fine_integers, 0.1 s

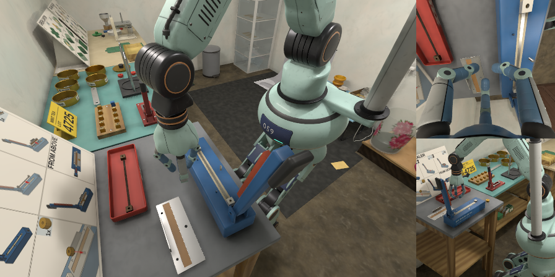R 459 41 110, 0 0 -100, -66 75 0, 28, tips 0 -22 146, 19 11 146, -20 11 146. Base. Camera 586 342 498, -42 -61 -67, -81 58 -2
45928,4126,11013,11012,-29370,38,2801,0,-2218,14643,1874,1079,14622,-1953,1057,14613,0,0,0

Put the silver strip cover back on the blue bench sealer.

46550,4664,11073,11849,-29050,6,2788,0,-2243,14642,1860,1081,14626,-1939,1060,14617,-7,6,0
